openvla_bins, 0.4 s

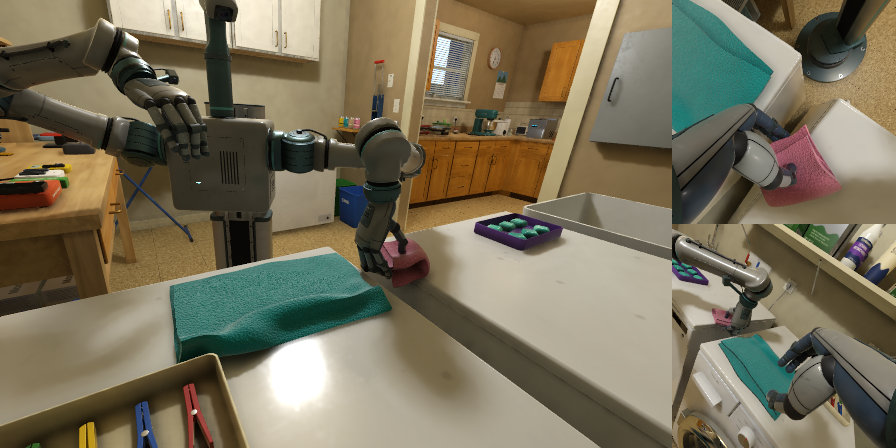R -247 -124 522, 23 93 29, 80 -1 -60, 36, tips 15 22 122, 21 73 123, 4 73 123, -13 74 120, -28 75 108. L 113 62 607, 61 63 48, 73 -69 -2, 39, tips 11 -28 121, 23 -79 124, 4 -84 123, -15 -80 121, -30 -78 107. Camera 284, 5 -93 -35

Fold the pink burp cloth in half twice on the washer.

128 128 128 128 128 128 100 128 128 128 128 128 128 128 128 128 128 128 128 128 128 128 128 128 128 128 128 128 34 128 128 128 127 144 125 128 130 128 129 140 127 130 132 128
